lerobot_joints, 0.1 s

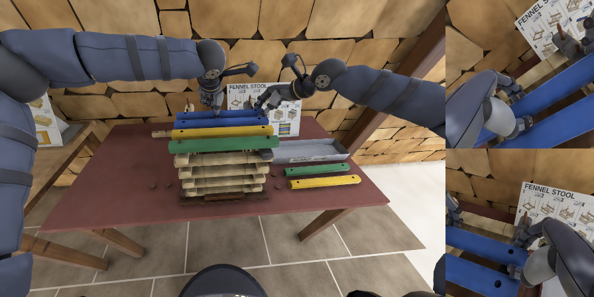R joints 107 52 -98 99 93 -47 57, 603 -141 280, -3 53 -85, 100 6 0, 29, tips 16 25 124, 23 68 125, 6 68 125, -10 40 62, -21 39 56. L joints 118 17 -106 90 81 -74 79, 593 14 282, 0 -1 -100, -100 -7 0, 29, tips 15 -25 124, 24 -68 125, 6 -69 125, -10 -40 62, -21 -39 56. Torso joints 605. Base. Head -1 45. Camera 131 -1 568, 71 -1 -71, -2 -100 0
{"right_j1.pos": 106.8, "right_j2.pos": 52.1, "right_j3.pos": -98.0, "right_j4.pos": 99.0, "right_j5.pos": 93.0, "right_j6.pos": -47.0, "right_j7.pos": 56.6, "right_grip.pos": 30, "right_thumb_x.pos": 15.9, "right_thumb_y.pos": 24.6, "right_thumb_z.pos": 123.8, "right_index_x.pos": 23.4, "right_index_y.pos": 68.2, "right_index_z.pos": 125.4, "right_middle_x.pos": 6.1, "right_middle_y.pos": 68.3, "right_middle_z.pos": 125.2, "right_ring_x.pos": -9.7, "right_ring_y.pos": 40.0, "right_ring_z.pos": 62.5, "right_little_x.pos": -20.8, "right_little_y.pos": 38.9, "right_little_z.pos": 56.5, "left_j1.pos": 118.4, "left_j2.pos": 16.9, "left_j3.pos": -106.0, "left_j4.pos": 90.2, "left_j5.pos": 80.9, "left_j6.pos": -73.8, "left_j7.pos": 79.3, "left_grip.pos": 30, "left_thumb_x.pos": 15.0, "left_thumb_y.pos": -24.9, "left_thumb_z.pos": 123.8, "left_index_x.pos": 23.7, "left_index_y.pos": -68.4, "left_index_z.pos": 125.2, "left_middle_x.pos": 6.0, "left_middle_y.pos": -68.6, "left_middle_z.pos": 124.8, "left_ring_x.pos": -10.0, "left_ring_y.pos": -40.0, "left_ring_z.pos": 62.3, "left_little_x.pos": -21.1, "left_little_y.pos": -39.4, "left_little_z.pos": 56.3, "t1.pos": 604.8, "forward.pos": 0.0, "left.pos": 0.0, "turn_left.pos": 0.0, "pan.pos": -0.9, "tilt.pos": 45.1}

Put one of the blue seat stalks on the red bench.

{"right_j1.pos": 107.3, "right_j2.pos": 52.0, "right_j3.pos": -97.5, "right_j4.pos": 98.8, "right_j5.pos": 93.5, "right_j6.pos": -47.8, "right_j7.pos": 56.5, "right_grip.pos": 14, "right_thumb_x.pos": 17.8, "right_thumb_y.pos": 46.1, "right_thumb_z.pos": 118.0, "right_index_x.pos": 22.1, "right_index_y.pos": 55.6, "right_index_z.pos": 122.4, "right_middle_x.pos": 6.1, "right_middle_y.pos": 57.4, "right_middle_z.pos": 121.2, "right_ring_x.pos": -9.7, "right_ring_y.pos": 40.0, "right_ring_z.pos": 60.2, "right_little_x.pos": -19.9, "right_little_y.pos": 38.9, "right_little_z.pos": 54.5, "left_j1.pos": 118.9, "left_j2.pos": 17.0, "left_j3.pos": -105.5, "left_j4.pos": 89.7, "left_j5.pos": 81.5, "left_j6.pos": -74.2, "left_j7.pos": 78.5, "left_grip.pos": 14, "left_thumb_x.pos": 17.1, "left_thumb_y.pos": -47.1, "left_thumb_z.pos": 117.0, "left_index_x.pos": 22.4, "left_index_y.pos": -56.1, "left_index_z.pos": 122.3, "left_middle_x.pos": 5.5, "left_middle_y.pos": -57.3, "left_middle_z.pos": 121.0, "left_ring_x.pos": -10.0, "left_ring_y.pos": -40.0, "left_ring_z.pos": 59.5, "left_little_x.pos": -20.1, "left_little_y.pos": -40.4, "left_little_z.pos": 54.7, "t1.pos": 604.8, "forward.pos": 0.0, "left.pos": 0.0, "turn_left.pos": 0.0, "pan.pos": -0.9, "tilt.pos": 45.1}
